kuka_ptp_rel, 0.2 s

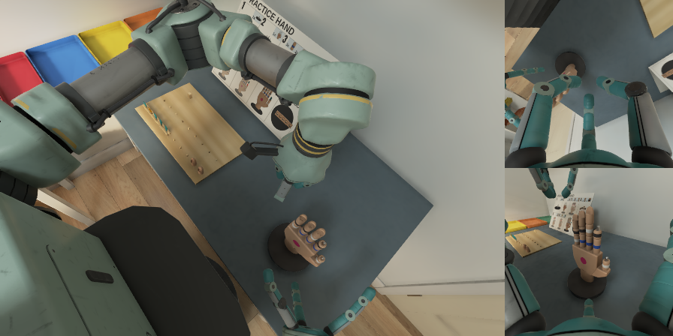R joints -26 42 -10 141 48 -12 109, 357 -146 164, 76 64 0, 56 -66 -50, 142, tips 0 -109 127, 96 55 129, -96 55 129. L joints 92 16 -76 108 -131 130 125, 422 19 254, 0 -1 -100, 18 98 0, 27, tips 0 22 146, 19 -11 146, -19 -11 147. Torso joints 359. Base. Camera 199 -54 690, 38 29 -88, 75 -65 11

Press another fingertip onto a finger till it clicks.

R: PTP_REL {A1 -0.07, A2 0.14, A3 0.02, A4 -0.04, A5 0.02, A6 0.21, A7 -0.05}
L: PTP_REL {A1 -1.33, A2 5.99, A3 -1.22, A4 5.71, A5 1.12, A6 -2.22, A7 -6.06}
L: GRIP(27.3)
